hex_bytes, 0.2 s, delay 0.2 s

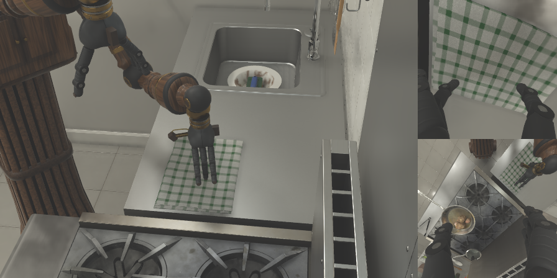R -236 643 984, 0 100 0, 80 0 60, 126, tips 0 -75 145, 23 74 147, 0 74 147, -23 74 147. L -65 1143 1257, 2 100 -3, -9 3 100, 107, tips 0 64 145, 23 -103 129, 0 -60 147, -23 -102 129. Camera 1225, -3 64 77, 100 4 0

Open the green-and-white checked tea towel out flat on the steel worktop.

8008008008008008000008008008008008008008008008008008008007F27388027F18136356008007CB7F7800800800800862801800800800
